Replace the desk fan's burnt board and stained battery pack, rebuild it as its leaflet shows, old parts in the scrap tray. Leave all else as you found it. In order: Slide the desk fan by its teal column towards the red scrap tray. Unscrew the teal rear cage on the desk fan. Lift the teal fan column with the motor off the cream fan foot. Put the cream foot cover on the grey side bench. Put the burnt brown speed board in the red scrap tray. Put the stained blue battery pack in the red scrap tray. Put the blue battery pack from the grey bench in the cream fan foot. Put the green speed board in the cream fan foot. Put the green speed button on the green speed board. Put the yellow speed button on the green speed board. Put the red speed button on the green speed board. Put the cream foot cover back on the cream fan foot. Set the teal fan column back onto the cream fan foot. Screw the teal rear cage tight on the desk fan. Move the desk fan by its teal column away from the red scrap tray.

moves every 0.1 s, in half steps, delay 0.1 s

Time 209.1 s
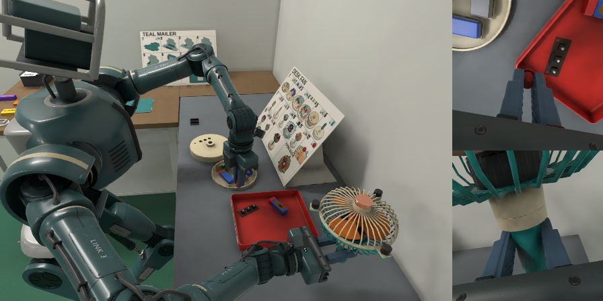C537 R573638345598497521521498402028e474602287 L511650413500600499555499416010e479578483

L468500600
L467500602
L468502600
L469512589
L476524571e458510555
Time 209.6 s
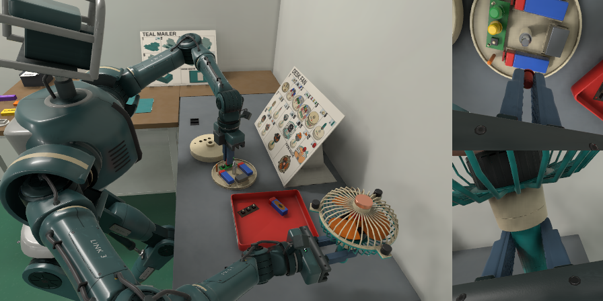C537 R573638345598498521521498402028e474602287 L502651442500600499555499416010e466579506

L486532542
L496530516
L497520504
hold
L500500500
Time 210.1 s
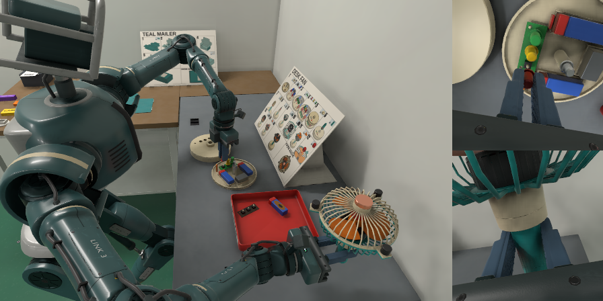C537 R573638345598498521521498402028e474602287 L500657447500600500555500416010e464581510

L500500500500498500500
hold
hold
L500514500
L502526500
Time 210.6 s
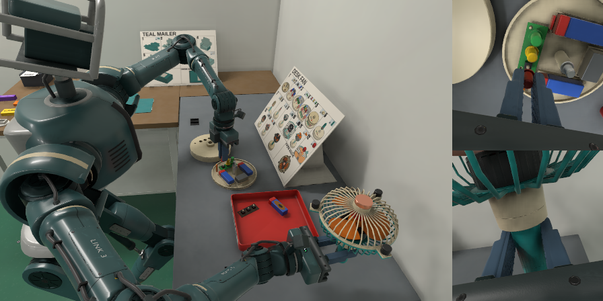C537 R573638345598498521521498402028e474602287 L500657447500600500556500417010e464581510

L502526500
L500518500
L500514500
L500512500
L500508500
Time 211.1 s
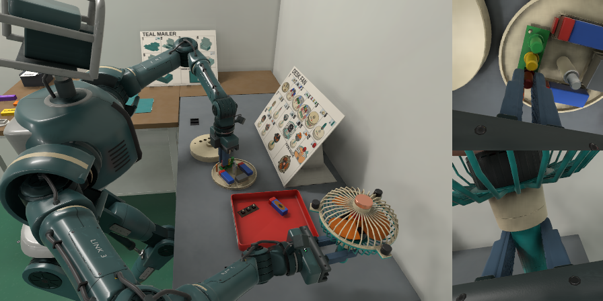C537 R573638345598498521521498402028e474602287 L500662447500600500556500417010e465584509

hold
hold
L500504500500500500514
L500504500500500500512
hold
hold
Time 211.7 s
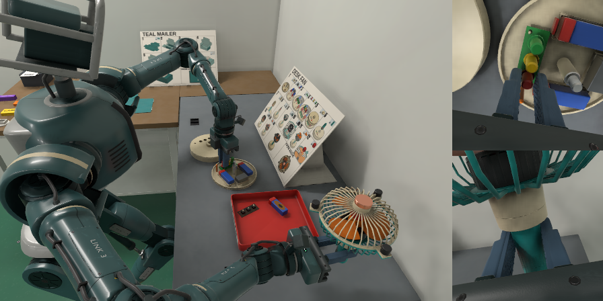C537 R573638345598498521521498402028e474602287 L501663447500600500556500417022e465584509

L498488500
L500470500
L497452506500500500521
L494442511e478470511
L484454530
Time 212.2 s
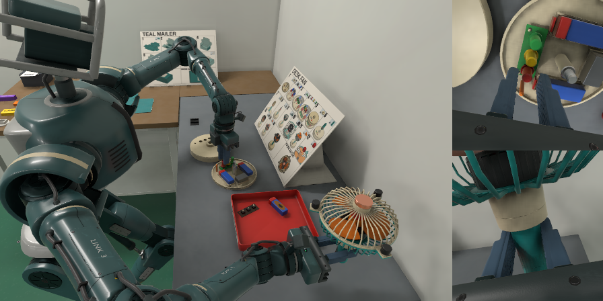C537 R573638345598498521521498402028e474602287 L500656448500600500556500417028e463580511

L470480556
L459506577
L456516585500502500500
L456516581
L462514571
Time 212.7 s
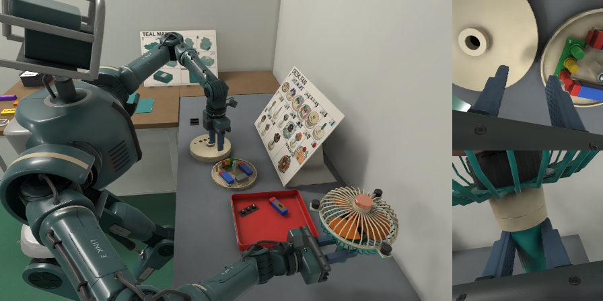C537 R573638345598498521521498402028e474602287 L491654465500600500555500416043e445584525

L470512556
L478508541e455508520
L486504524e475500509
Le489502505
hold
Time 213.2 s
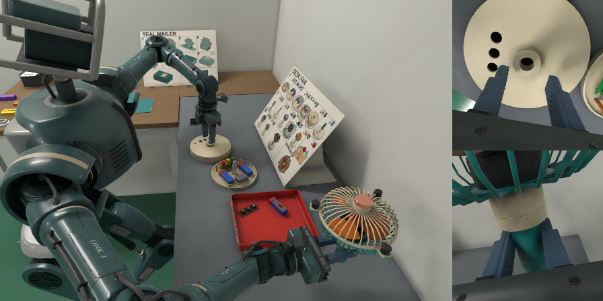C537 R573638345598498521521498402028e474602287 L485656477500600500555500416043e434587530

hold
L507506505
L513514508
L509522505
L502526502
